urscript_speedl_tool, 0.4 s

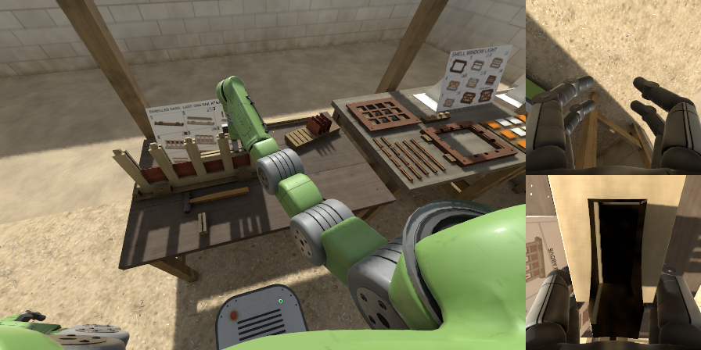R -95 556 559, 0 100 1, 28 1 -96, 21, tips 19 -16 146, 18 21 146, -18 19 146, -18 -18 145. L -719 788 -40, -15 99 1, -85 -13 51, 50, tips 18 33 147, 18 -33 146, -18 -33 146, -18 33 147. Base. Head -14 53. Camera 1462, 0 80 61, 100 0 0

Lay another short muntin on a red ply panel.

speedl(in_tool([0.000, 0.000, 0.000, 0.00, 0.00, 0.00]), a=5) # right
rq_move(205) # right
set_thumb([0.000, -0.066, 0.034]) # right
set_index([-0.001, 0.096, 0.051]) # right
set_middle([-0.001, 0.092, 0.048]) # right
set_ring([0.000, -0.086, 0.047]) # right
speedl(in_tool([0.000, 0.000, 0.000, 0.00, 0.00, 0.00]), a=5) # left
rq_move(154) # left
set_thumb([0.000, 0.000, 0.000]) # left
set_index([0.000, 0.000, 0.000]) # left
set_middle([0.000, 0.000, 0.000]) # left
set_ring([0.000, 0.000, 0.000]) # left
set_base([0.000, 0.000, 0.000])
set_head([0.00, 0.00])
